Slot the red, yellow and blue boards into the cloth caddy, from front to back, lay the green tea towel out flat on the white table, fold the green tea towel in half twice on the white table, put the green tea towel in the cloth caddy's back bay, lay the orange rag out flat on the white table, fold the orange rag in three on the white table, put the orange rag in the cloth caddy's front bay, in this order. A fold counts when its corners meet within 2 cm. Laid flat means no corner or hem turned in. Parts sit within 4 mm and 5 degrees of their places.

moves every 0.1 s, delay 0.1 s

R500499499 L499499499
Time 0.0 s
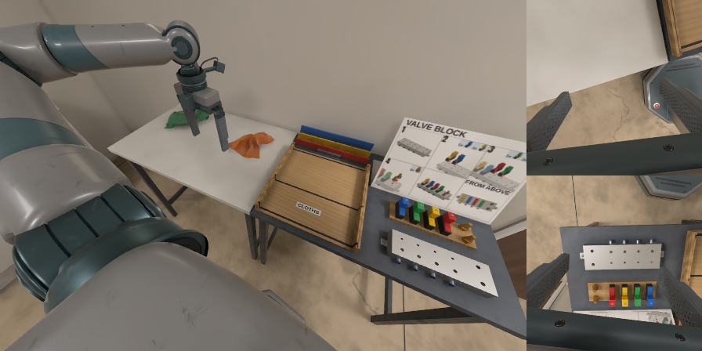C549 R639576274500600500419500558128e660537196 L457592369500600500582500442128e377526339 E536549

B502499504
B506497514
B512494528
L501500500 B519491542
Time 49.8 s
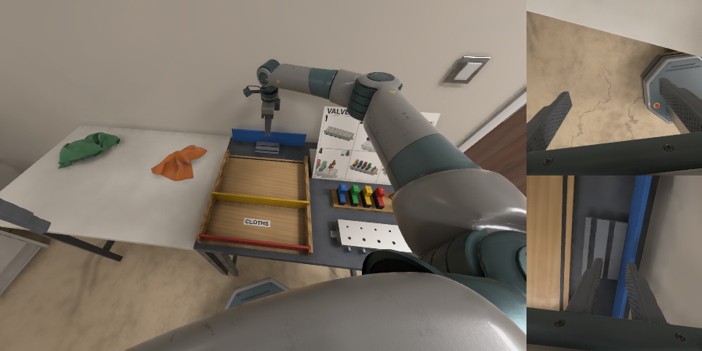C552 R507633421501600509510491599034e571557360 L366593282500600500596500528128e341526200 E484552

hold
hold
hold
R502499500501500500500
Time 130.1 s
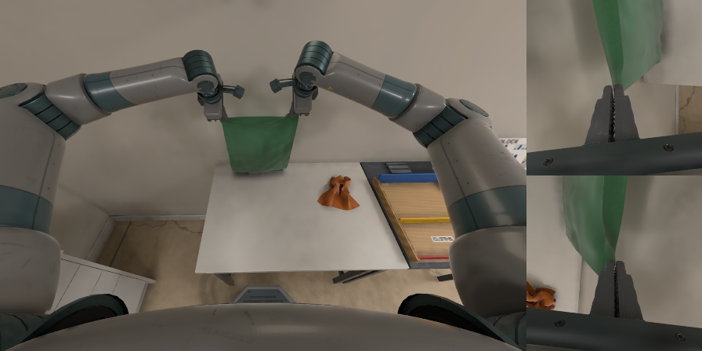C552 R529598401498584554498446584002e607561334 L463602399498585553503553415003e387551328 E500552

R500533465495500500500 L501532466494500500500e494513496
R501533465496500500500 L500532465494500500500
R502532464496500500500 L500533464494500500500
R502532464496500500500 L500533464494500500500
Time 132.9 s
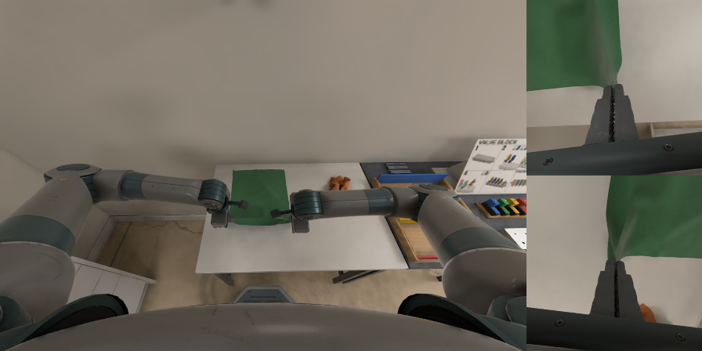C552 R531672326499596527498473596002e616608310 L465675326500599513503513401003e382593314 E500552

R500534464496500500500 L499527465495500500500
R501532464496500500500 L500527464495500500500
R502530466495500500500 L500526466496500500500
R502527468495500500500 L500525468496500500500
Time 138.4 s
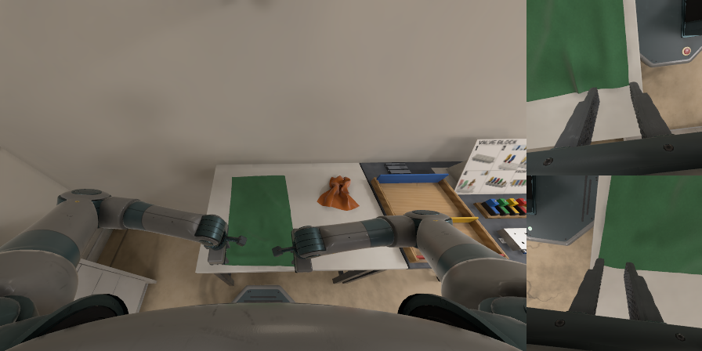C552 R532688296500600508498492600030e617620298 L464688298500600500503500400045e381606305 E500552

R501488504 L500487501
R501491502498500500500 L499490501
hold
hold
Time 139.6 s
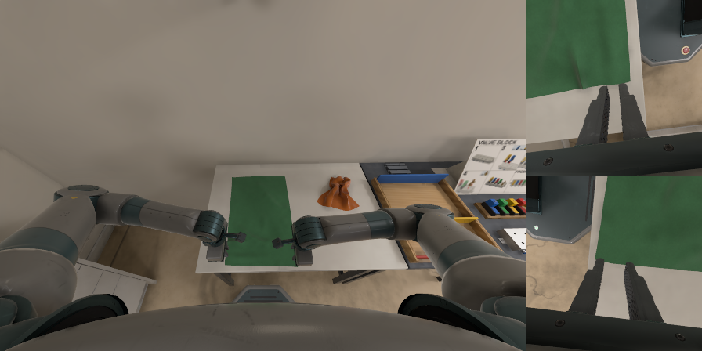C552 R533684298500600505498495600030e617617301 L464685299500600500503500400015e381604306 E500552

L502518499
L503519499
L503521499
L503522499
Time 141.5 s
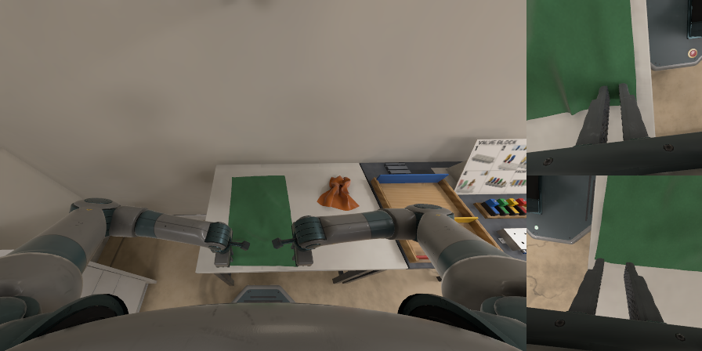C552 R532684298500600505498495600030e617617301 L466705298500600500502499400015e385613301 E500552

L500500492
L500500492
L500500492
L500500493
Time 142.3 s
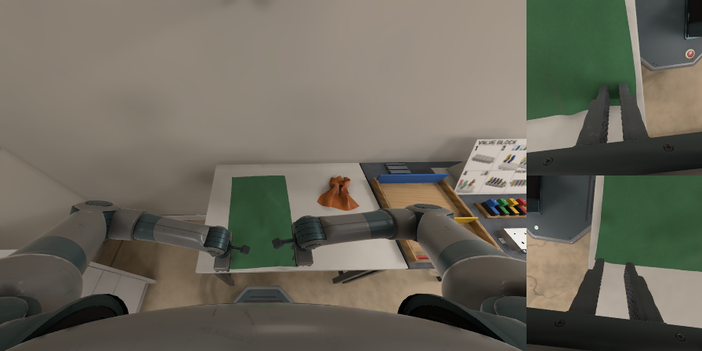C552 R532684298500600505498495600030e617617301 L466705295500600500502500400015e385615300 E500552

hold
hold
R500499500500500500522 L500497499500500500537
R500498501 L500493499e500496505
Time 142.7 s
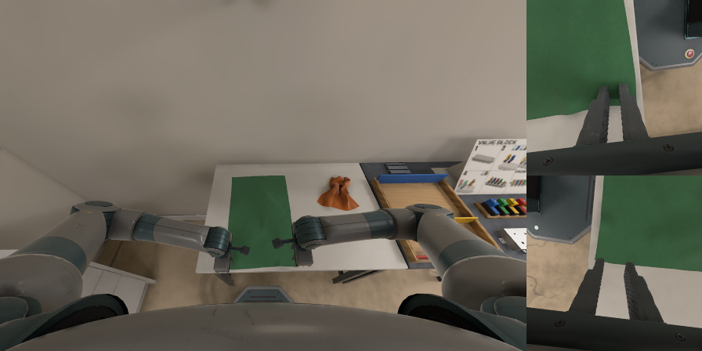C552 R532684298500600505498495600030e617617301 L466705295500600500502499400016e385615300 E500552

R500497503 L500486499
R500496505 L500479499
R500495508 L501470499
R500494512 L501462501501499500500
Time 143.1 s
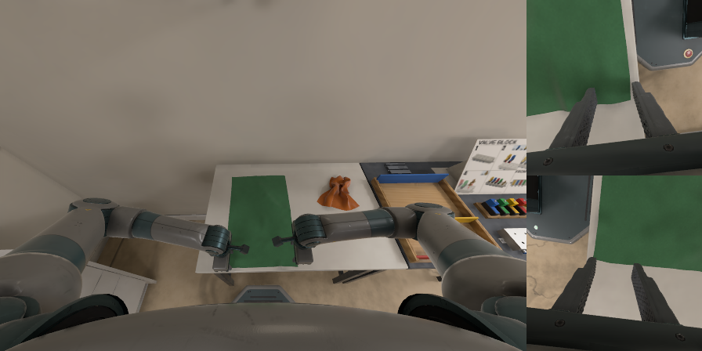C552 R532682299500600505498495600052e617617301 L466701294501600500502499400052e384613301 E500552

R500492522499499500500 L499457509
R500490532 L496456520
R499488542 L495462534
R498486548499500500500 L496471546e496467521
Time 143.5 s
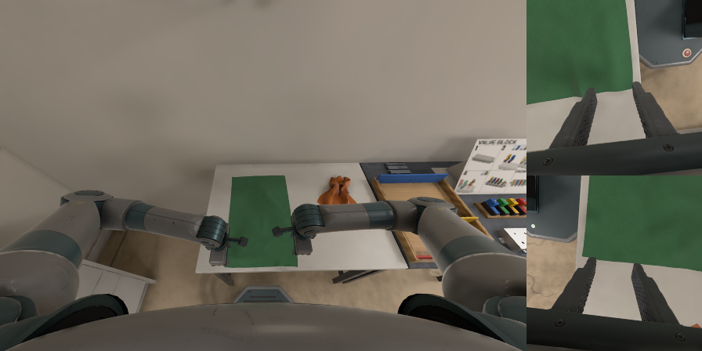C552 R532680307500600504497496600052e617614304 L465688298501600501503501400052e382608304 E500552

R497486551 L496478553
R497486554 L496482557
R497486555 L497484558
R496487555 L499485559
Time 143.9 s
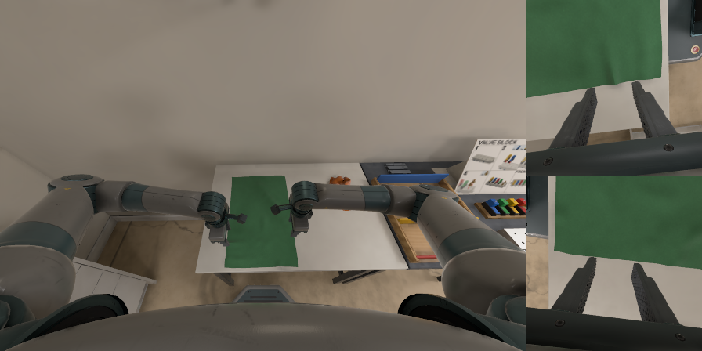C552 R531676323500600503497497600052e616607310 L464681315500600500503500400052e381598310 E500552

R496486555500500501500 L500484559
R498485555 L500482559
R499484554 L499481559
R500483554500500500500 L497480560
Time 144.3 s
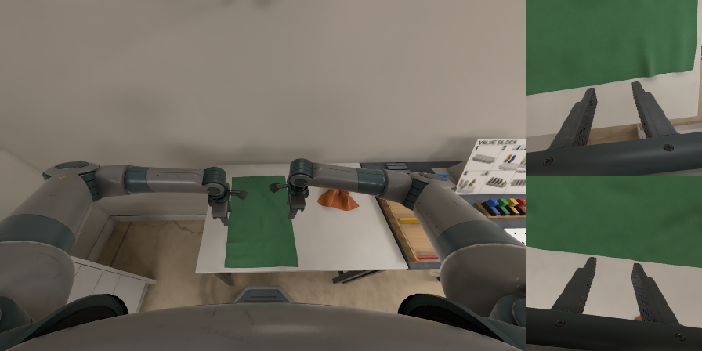C552 R530672341500600502497498600052e613602316 L464676333500600500503500400052e382591315 E500552

R498483552 L496480560
R497483552500500500500 L495480559e513480517
R497484552 L496481560
R498486553500500500500 L497482560
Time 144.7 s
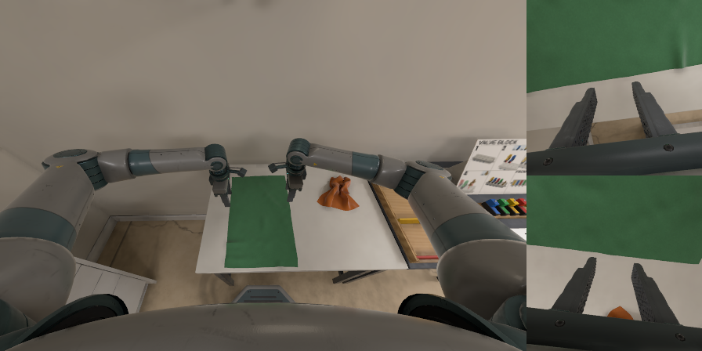C552 R530667357500600501497499600052e608596322 L462670353500600500503500400052e385585320 E500552

R499487553 L497483559
R499487552500500500500 L497484556
R499488549 L497485552
R499489545500500500500 L498487547
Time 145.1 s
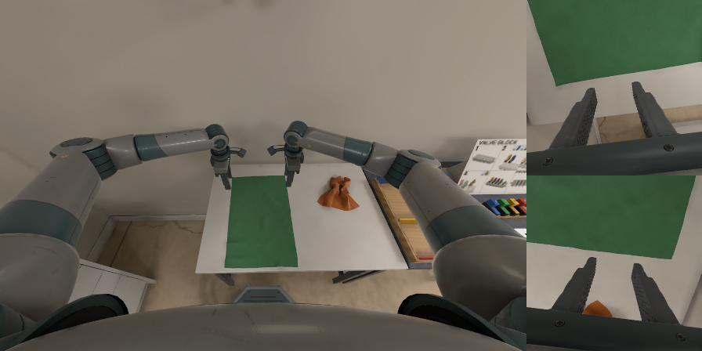C552 R529664374500600500497500600052e602592327 L461666371501600499503499400052e390580324 E500552

R499490538 L498488540
R499491531 L498490532
R499492522 L499492522
R500494514 L501493514
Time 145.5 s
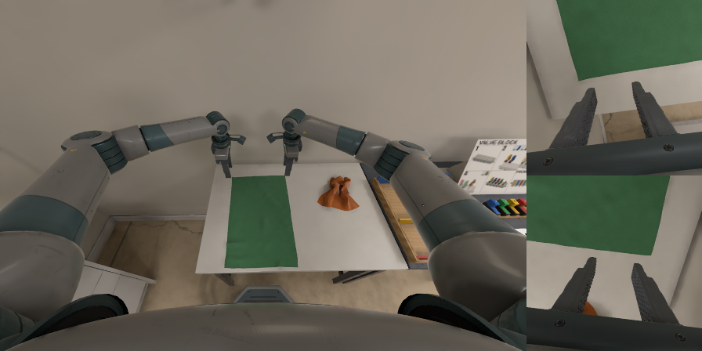C552 R528661386500600500497500600052e595588331 L460662384501600500503500400052e396578328 E500552

R500496508 L501495508
hold
hold
hold
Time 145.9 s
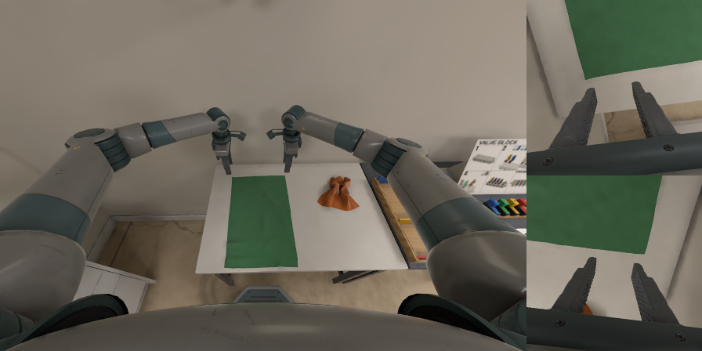C552 R528660390500600500497500600052e592586333 L460661387501600500503500400052e398577330 E500552

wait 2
R500503499e497504502 L501503498e504502503
R500511499e497511502 L501510498e504509503
R501520499e497520501 L500520498e504519502
R501528499e496527500 L500529499e505528501
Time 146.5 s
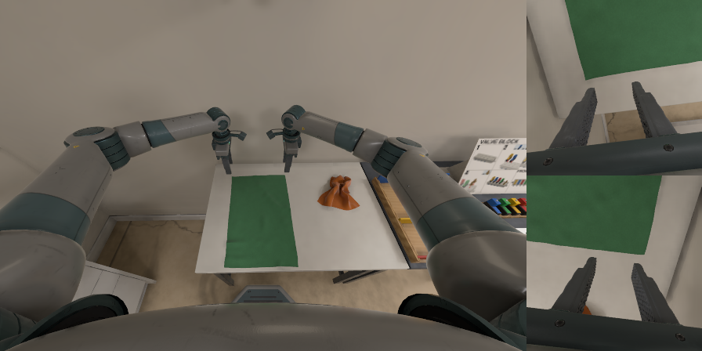C552 R528660390500600500497500600052e592585333 L460661387500600500503500400052e399576330 E500552

R500531498e496529500 L500531499e505530501
R500529498e496529501 L500529499e505530501
R500528498e496528501 L500528499e504529501
R500526499e497527501 L500526498e504528501
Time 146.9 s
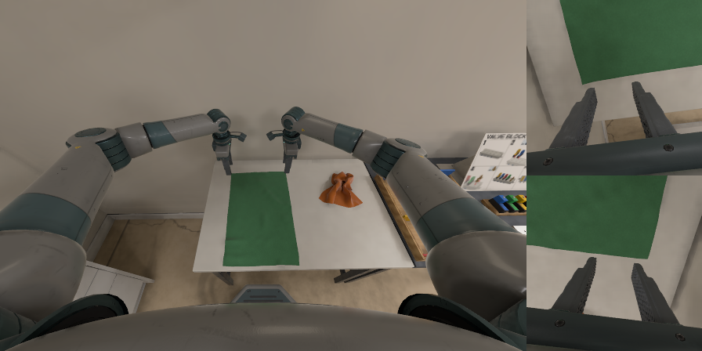C552 R528662390500600500497500600052e592586333 L460662387500600500503500400052e399576330 E500552

R500526499e497527501 L500526498e504528501
R500524499e497527501 L501524499e504527502
R500524499e497527501 L500524499e504528502
R500521499e498525502 L500520499e503526502
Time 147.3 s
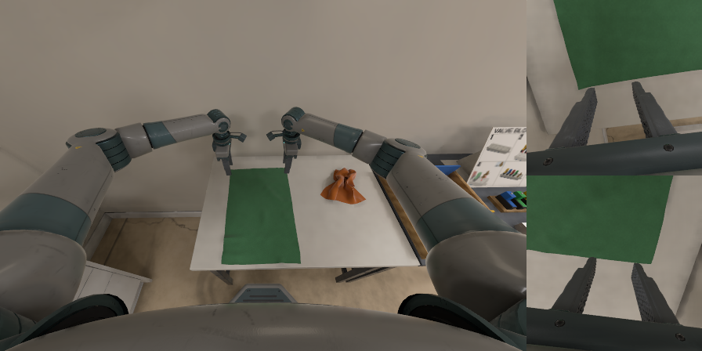C552 R528662390500600500497500600052e592586333 L460663387500600500503500400052e399576330 E500552

R501514499 L500514499
hold
hold
L500500498
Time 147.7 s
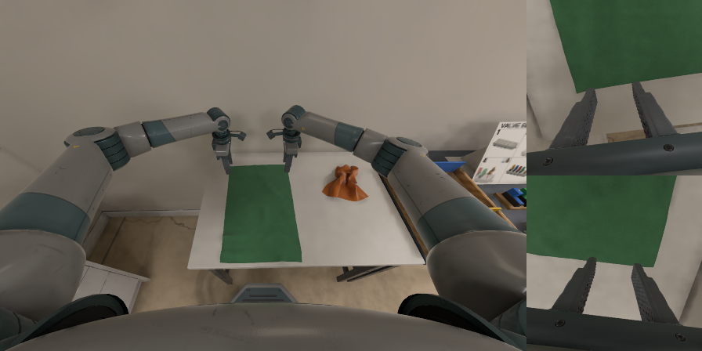C552 R528660390500600500497500600052e592586333 L460661387501600500503500400052e399576330 E500552

hold
hold
R500500500 L500500500
R500501501 L500501501
R500503503 L500503503
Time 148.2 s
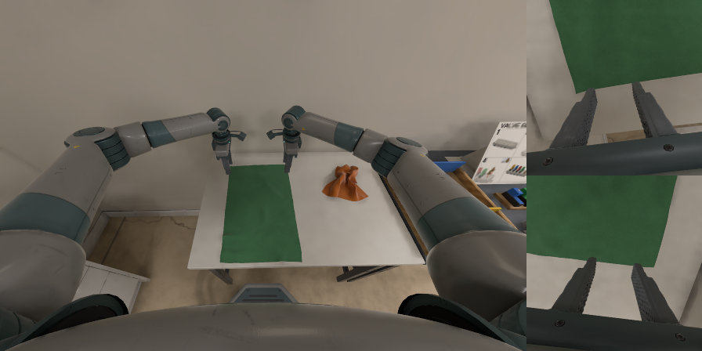C552 R528660390500600500497500600052e592586333 L460661387500600500503500400052e399577330 E500552

R500506506 L500505505
R501509509 L500508508
R502512512 L499511510
R502515514 L499515513
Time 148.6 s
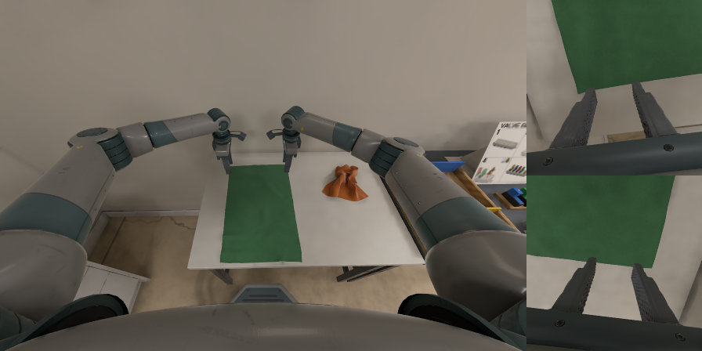C552 R528662392500600500497500600052e591586333 L460663389500600500503500400052e400578330 E500552

R501517516500501500500 L499517515500500501500
R501519517 L499518517
R501519518 L500518517
R500521517500500500500 L499518516
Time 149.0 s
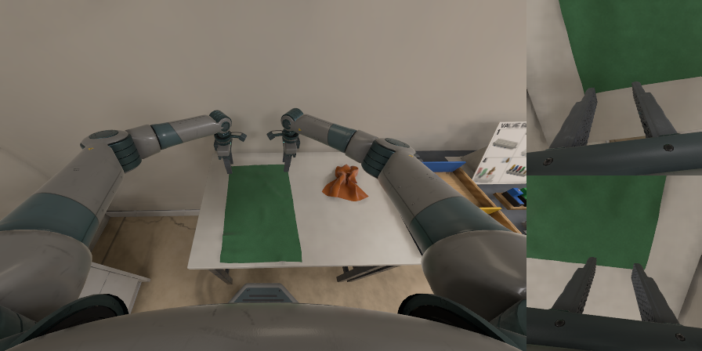C552 R529668397500600500497500600052e586588334 L460668394500600500503500400052e405580332 E500552

R500522515 L499519513
R499522509 L498519509
R500521504 L499519506501501500500
R500518500 L500517503
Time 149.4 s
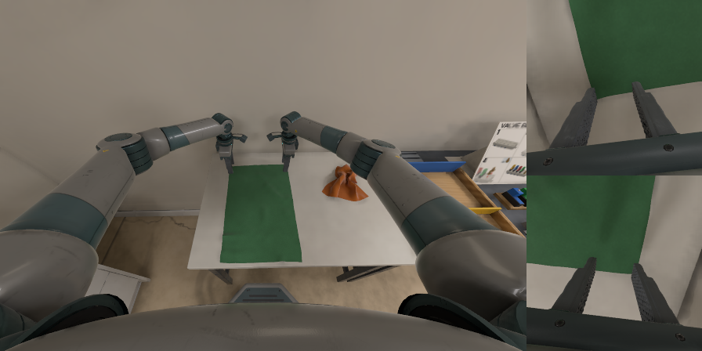C552 R529675402500600499497501600052e578590335 L459675398500600499503499400052e411584332 E500552

R501514499 L500515501
R500510499 L500511500
R500506498 L500507499
R500503498
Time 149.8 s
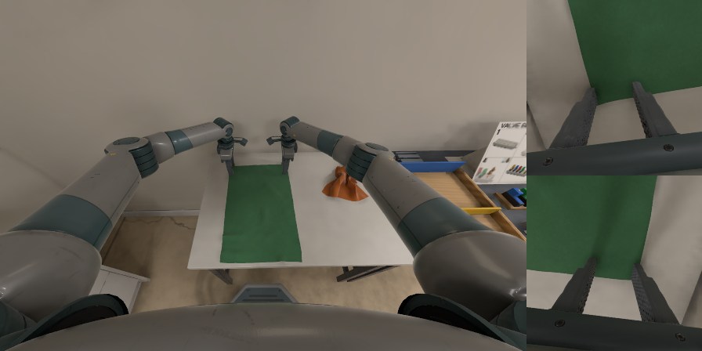C552 R529680402500600499497501600052e576592334 L459680400500600500502500400052e413587332 E500552

hold
hold
R501502498500500500497 L500501499500500500497
R501502498500500500508
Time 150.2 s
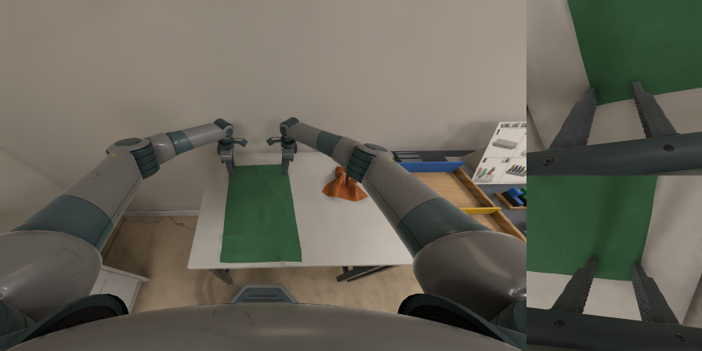C552 R529681403500600500497500600052e576593334 L459681400500600500502500400052e413587332 E500552

L500501499500500500497
R501502498500500500497
L500501499500500500497
R500502498500500500497
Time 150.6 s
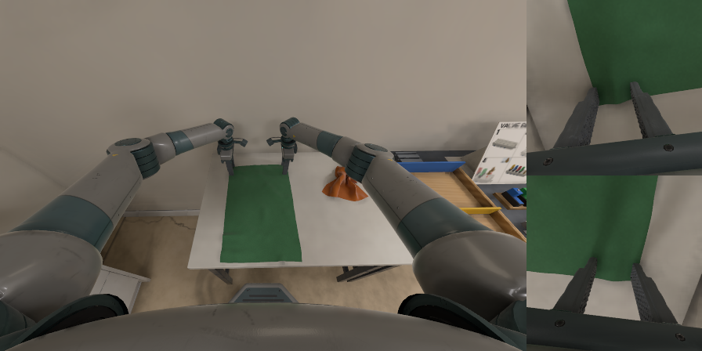C552 R529681403500600500497500600047e576593334 L459681400500600500502500400046e414587333 E500552

L500501499500500500497
R500502498500500500497
L500501498500500500497
R501502498500500500497
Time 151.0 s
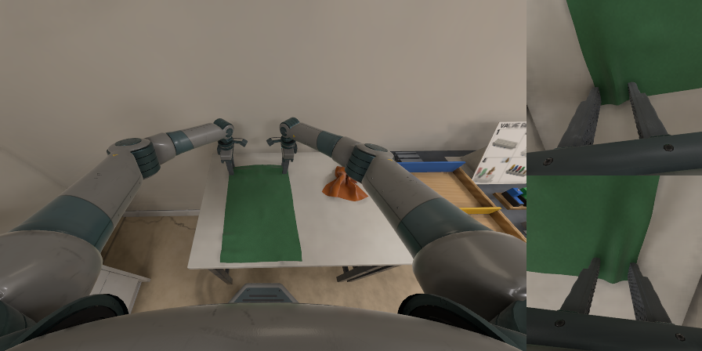C552 R529681403500600500497500600041e576593335 L459681400500600500502500400040e414587333 E500552

L500501498500500500497
R501502498500500500497
L500501499500500500497
R501502499500500500497
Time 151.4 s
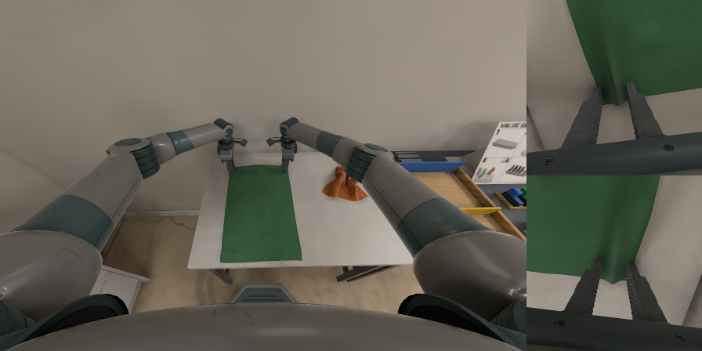C552 R529681403500600500497500600035e576593334 L459681400500600500502500400035e414587332 E500552

L500501499500499501497
R500502499500500500497
L500501498500500500497
R500502498500500500497 L500501498500500500500
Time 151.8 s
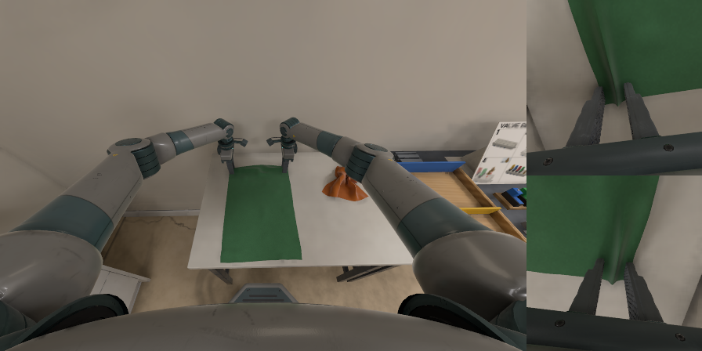C552 R529681403500600500497500600030e576593335 L459681400500600500503500400029e414587333 E500552

L500501498500500500497
R501502498500500500497
L500501499500500500497
R501502498500501500497
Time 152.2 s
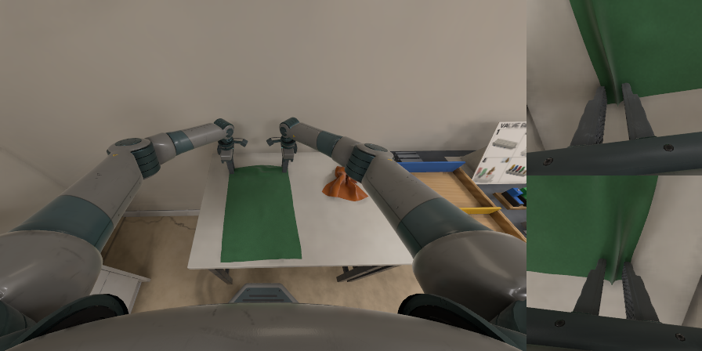C552 R529681403500600500497500600024e576593334 L459681400500600500503500400023e414587333 E500552

L500501499500500500497
R501502498500500500497
L500501498500500500497
R500502498500500500497
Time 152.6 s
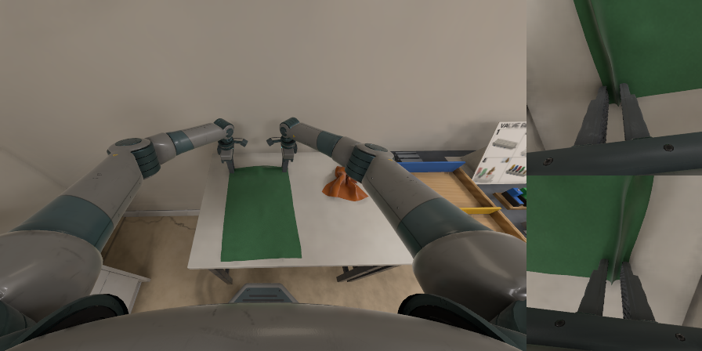C552 R529681403500600500498500600019e576593334 L459681400500600500502500400017e414587333 E500552

L500501498500500500497
R500502499500500500497
L500501499500500500497
R501502498500500500497
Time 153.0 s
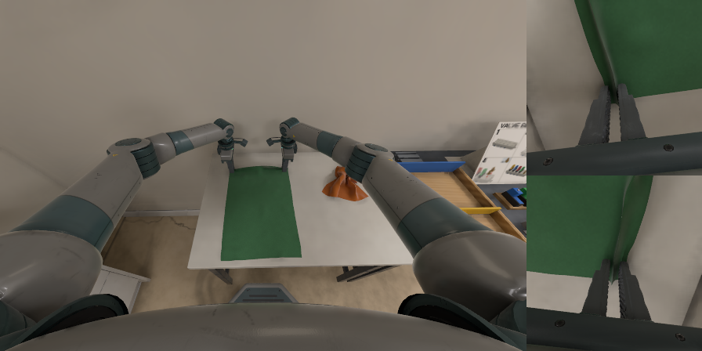C552 R529681403500600500497500600013e576593334 L459681400500600500502500400012e414587333 E500552

L500501499500500500497
R501502498500500500497
hold
R500502499500500500497
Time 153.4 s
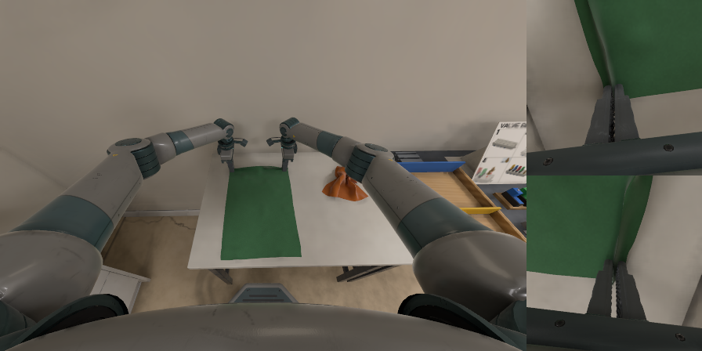C552 R529681403500600500497500600007e576593335 L459681400500600500502500400003e414587333 E500552

hold
hold
hold
hold
R501502498500500500490
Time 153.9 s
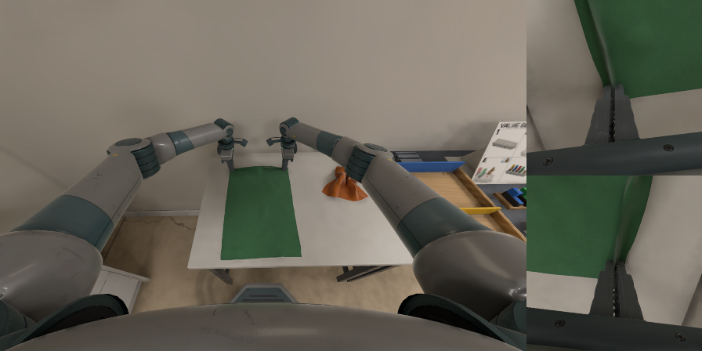C552 R529681403500600500497500600003e576593335 L459681400500600500502500400003e414587333 E500552

hold
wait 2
R500500498 L500500498
R500499497 L500499497
R500495496 L500496495
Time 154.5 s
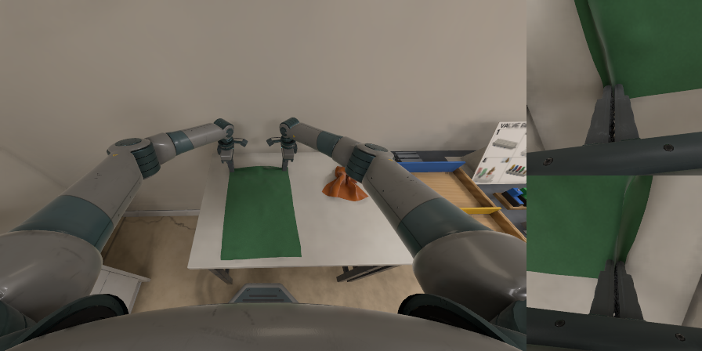C552 R529681403500600500497500600003e576593334 L459681400500600500502500400003e414587332 E500552

R500492494 L500492492
R500487492 L500487490
R501483489 L501483488
R501479485499501501500 L501479485
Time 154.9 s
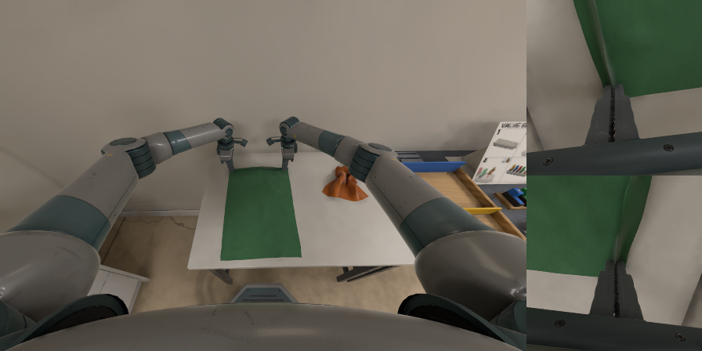C552 R529678401500600500497500600003e578592334 L459678398500600500502500400003e411586331 E500552

R500477482 L500476483499499500500e485488500
R501475478 L501474480
R502474475500500500500 L500473476500499500500
R502473474501500500500 L502472472
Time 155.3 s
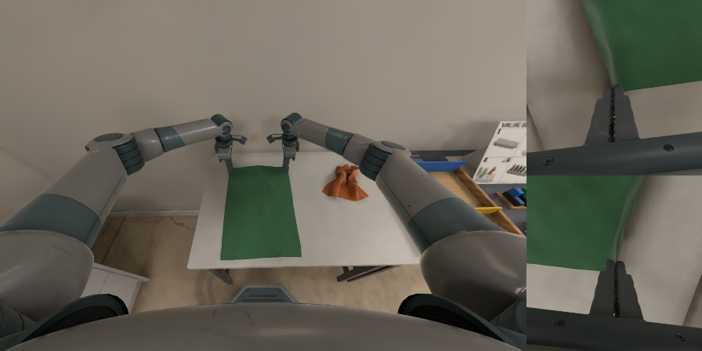C552 R529671396500600500498500600003e585590333 L460671393500600500503500400003e405582331 E500552

R502472473 L502472470501500500500
R502472471501500500500 L502473469501500500500
R501473470501500500500 L502473470501500500500
R501474469501500500500 L502473470501500500500
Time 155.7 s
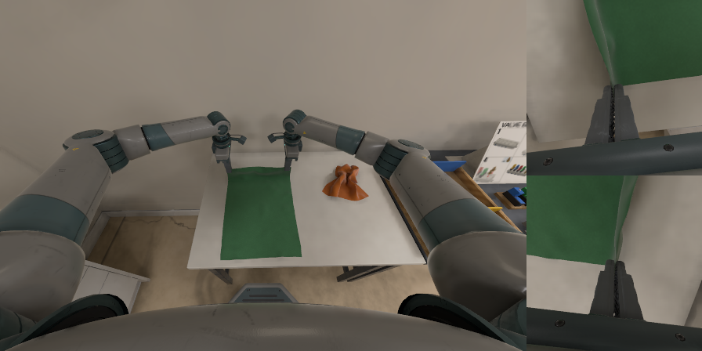C552 R529662387500600502498498600003e594587332 L460662384500600502503502400003e397578329 E500552

R501474468501500500500 L503474469501500500500e483487495
R501475467501500500500 L502475468
R501475466 L502476468501500500500
R503477466501500500500 L502477467
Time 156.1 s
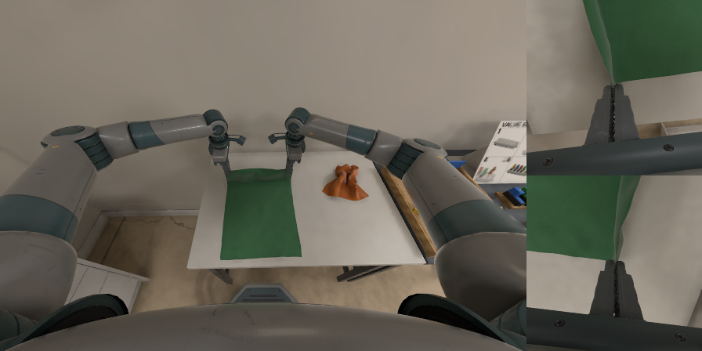C552 R529654378500600504498496600003e601585330 L461654375500600504503504400003e391574327 E500552

R503479466501500500500 L504480466501500500500
R503482464501500500500 L504482464502500500500
R501486462502500500500 L504485463
R502490461 L503488461502500500500
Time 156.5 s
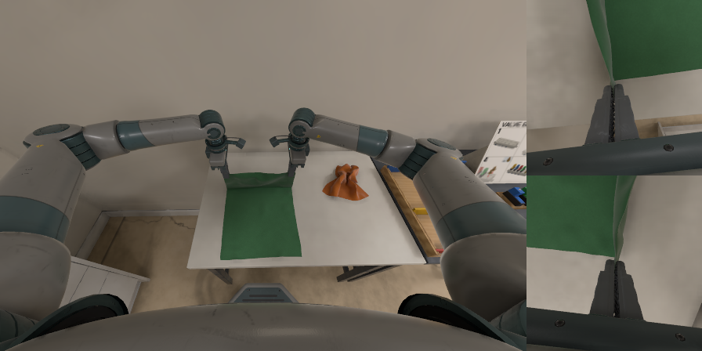C552 R530647367499600505498495600003e607583328 L462647364500600506503506400003e386571325 E500552

R502494460502500500500 L502492461
R502497461 L501496461502501500500
R501500461502500500500e509510490 L501500462
R501503461 L502503461502500500500
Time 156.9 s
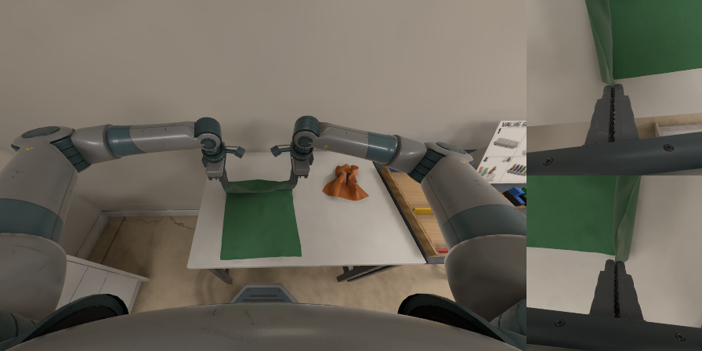C552 R531646355499600508498492600002e612584326 L463645352500600508503508400003e382571323 E500552

R501505461502500500500 L503505462
R501509461 L503509462501500500500
R501513462 L503512463501500500500
R502516463501500500500 L503516462
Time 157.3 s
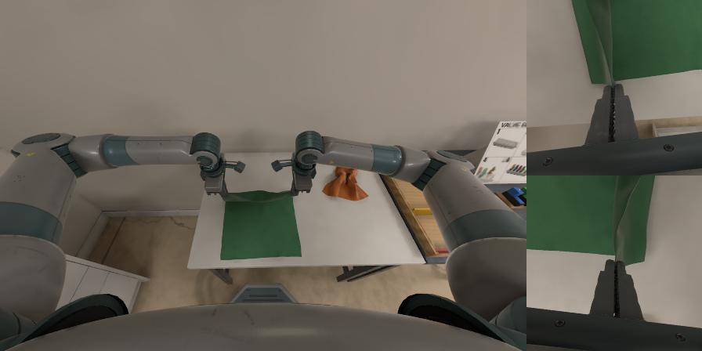C552 R531648343499600510498490599002e615588322 L464648341500599510503510401003e381574321 E500552

R502518465 L503518462501500500500
R502519466501500500500 L503520463e501517495
R503521467501500500500 L502521464
R503521467 L501522465501500500500
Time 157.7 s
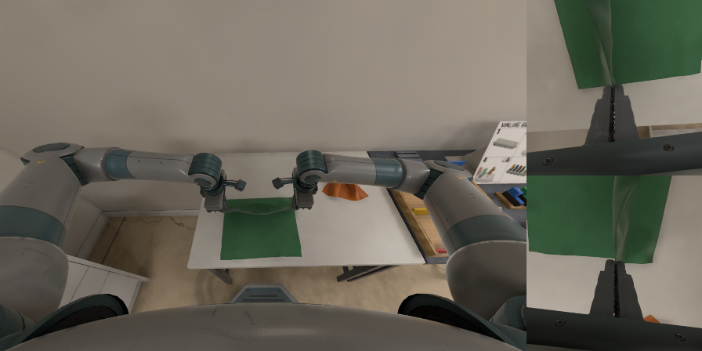C552 R532654332499599511498489599002e616593319 L465654329500599512503512401003e381579319 E500552

R502521467501500500500 L500523466
R501521467 L500522467
R500521468501500500500 L500522468501500500500
R501522468501500500500 L501522469
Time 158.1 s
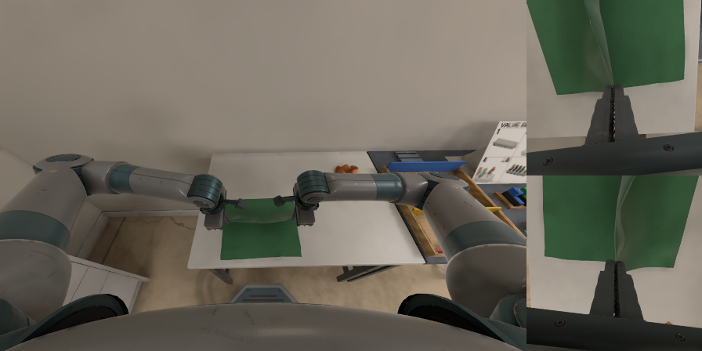C552 R533661322499599512498488599002e617599315 L465661319500599512503512401003e381586317 E500552

R502522469 L502522471501500500500
R502521471501500500500 L503522473
R502520474 L503521477
R501519480 L502520481
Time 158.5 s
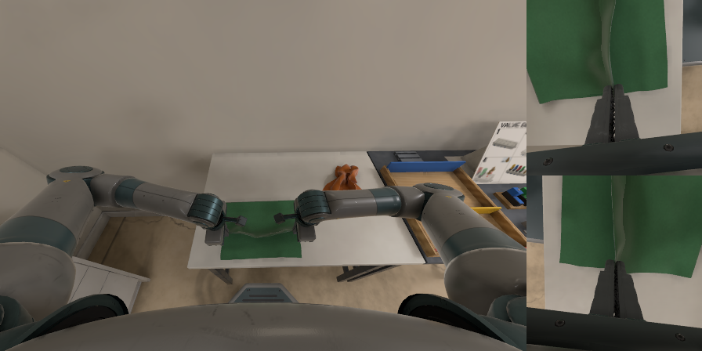C552 R533668313499599513498487599002e618606310 L465668310500599513503513401003e382594314 E500552

R500518485 L501519486
R500516489 L500517489
R500514493 L500514493
R501510495 L500510495
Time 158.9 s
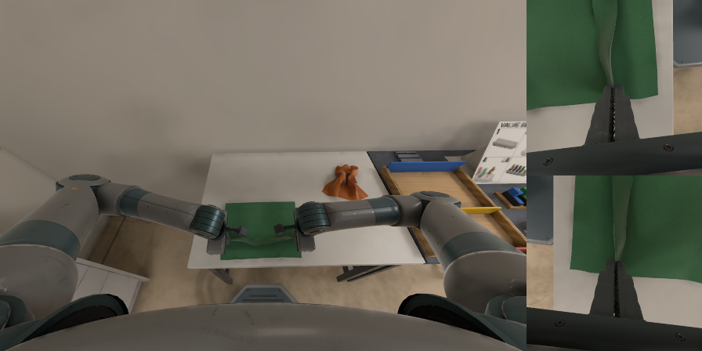C552 R533674309499599513498487599002e618610307 L466675306499599513503513401003e383599311 E500552

R501507497 L500506497
L500503497
R500501499
hold
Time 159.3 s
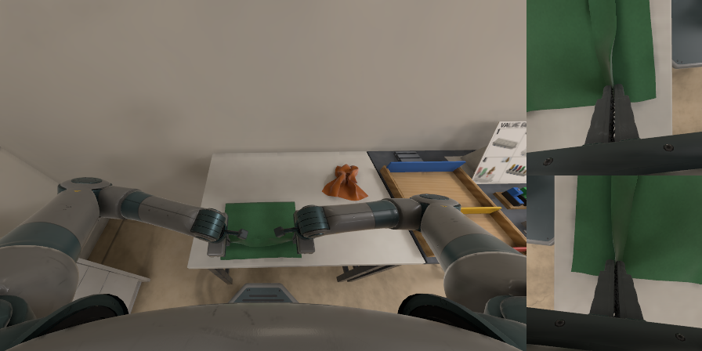C552 R533677308499599513498487599002e618611305 L466677305499599513503513401003e383601310 E500552

L500500499
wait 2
R500499495499500500519 L500499495499500500519
R500499491498500500500 L500498491498500500500
R500497484496499500500 L500497485496500500500
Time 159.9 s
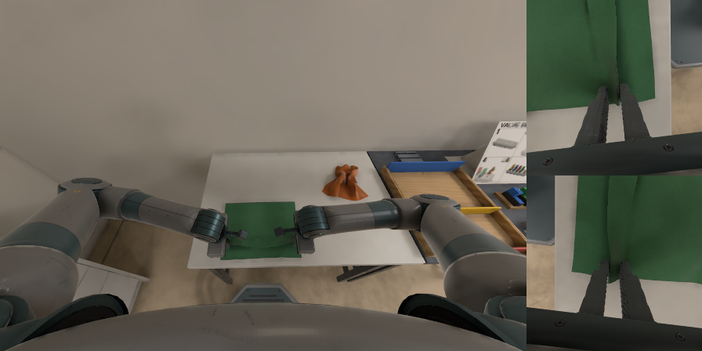C552 R533677307499599512498488599022e618611305 L466677305500599513503513401022e383601310 E500552

R500496480494499500500 L500495480493501500500e499497502
R501492478492499500500 L501492477491501500500
R501488478490500500500 L501489477490500500500
R501483483490500499500 L501484481491500499500
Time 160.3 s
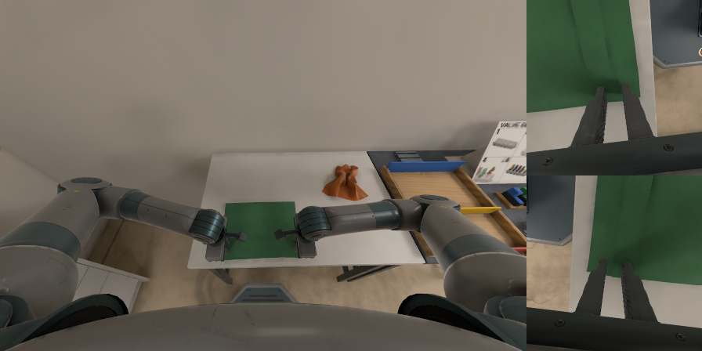C552 R534675302499600506497494600021e618612305 L466675299500600506502506400022e383601310 E500552

R500480489491500499500 L501481486492500499500
R500478496 L500478493493500500500
R500478501495500500500 L499478498495500500500
R500478504 L500477503496500500500
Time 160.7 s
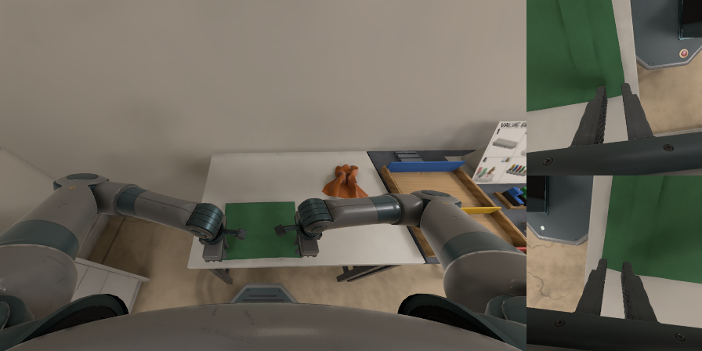C552 R534669299500600497497503600021e618610307 L466670295500600497503497400022e383598311 E500552

R500479507497500500500 L500478505
R500479508 L501479508498500500500
R499479509e499484513 L500479511
R499479510 L500480512
